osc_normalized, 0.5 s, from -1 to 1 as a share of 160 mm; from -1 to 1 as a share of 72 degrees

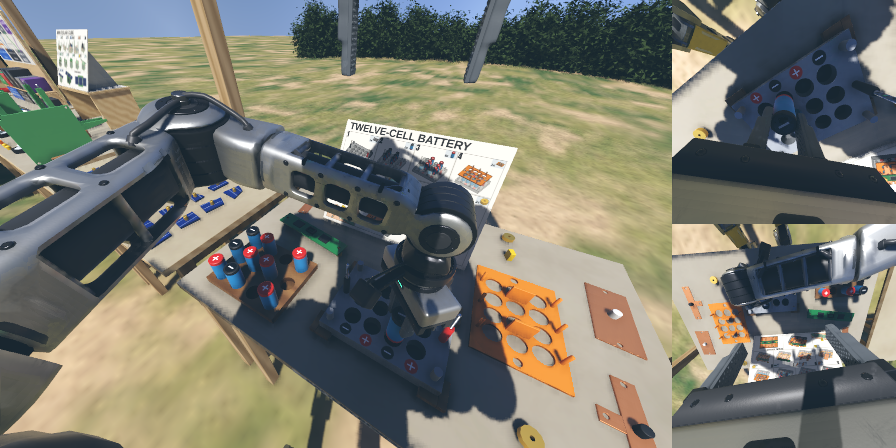R 404 4 434, 0 0 -100, 16 99 0, 110. L 317 -51 105, 0 0 -100, 90 44 0, 32. Base. Head 12 41. Camera 123 17 460, 74 16 -65, 21 -98 0

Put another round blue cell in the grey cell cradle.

[0.000, 0.000, 0.000, 0.000, 0.000, 0.000, -1.00, -0.004, -0.003, -0.038, 0.000, 0.000, 0.000, 0.63, 0.000, 0.000, 0.000, 0.000, 0.000]
